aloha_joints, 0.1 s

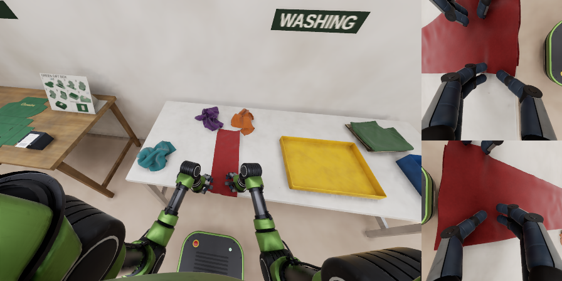R joints -15 -3 104 16 -110 -2, 459 -51 33, 40 40 -82, 85 15 50, 16, tips 0 -17 146, 12 16 146, -12 16 147. L joints -13 -9 109 16 -110 -3, 426 67 32, 40 -40 -82, -86 15 -49, 16, tips 0 17 146, 12 -16 147, -12 -16 147. Torso joints 642. Base. Head 8 52. Camera 107 11 861, 61 9 -79, 14 -99 0
[-0.233, -0.152, 1.898, 0.286, -1.927, -0.054, 0.13, 0.000, 0.017, 0.146, 0.012, -0.016, 0.147, -0.012, -0.016, 0.147, -0.254, -0.059, 1.809, 0.285, -1.921, -0.042, 0.13, 0.000, -0.017, 0.146, 0.012, 0.016, 0.146, -0.012, 0.016, 0.147, 0.642, 0.000, 0.000, 0.000, 0.140, 0.907]

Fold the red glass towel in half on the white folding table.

[-0.233, -0.152, 1.895, 0.285, -1.922, -0.056, 0.13, 0.000, 0.017, 0.146, 0.012, -0.016, 0.147, -0.012, -0.016, 0.147, -0.254, -0.060, 1.805, 0.284, -1.917, -0.044, 0.13, 0.000, -0.017, 0.146, 0.012, 0.016, 0.146, -0.012, 0.017, 0.146, 0.642, 0.000, 0.000, 0.000, 0.140, 0.907]
